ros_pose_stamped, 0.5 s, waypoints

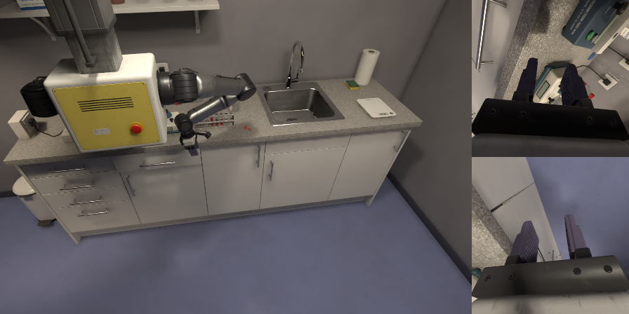R 190 -238 969, -2 -20 -98, -99 14 -1, 40. L 303 52 1003, 67 11 -74, 68 30 67, 36. Base. Camera -859 -267 1864, 73 -13 -68, -17 -98 0
right_pose: {position: {x: 0.1897, y: -0.2382, z: 0.9691}, orientation: {x: 0.651, y: -0.753, z: 0.070, w: 0.072}}
right_gripper: {position: 0.0398}
left_pose: {position: {x: 0.3025, y: 0.0523, z: 1.0028}, orientation: {x: 0.532, y: 0.764, z: 0.253, w: 0.261}}
left_gripper: {position: 0.0355}
base: {forward: 0.0000, left: 0.0000, turn_left: 0.000}

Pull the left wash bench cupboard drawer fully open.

right_pose: {position: {x: 0.1573, y: -0.2235, z: 0.9555}, orientation: {x: 0.695, y: -0.711, z: 0.074, w: 0.077}}
left_pose: {position: {x: 0.2447, y: 0.0807, z: 0.8714}, orientation: {x: 0.630, y: 0.647, z: 0.298, w: 0.309}}
base: {forward: -0.0001, left: 0.0000, turn_left: 0.000}
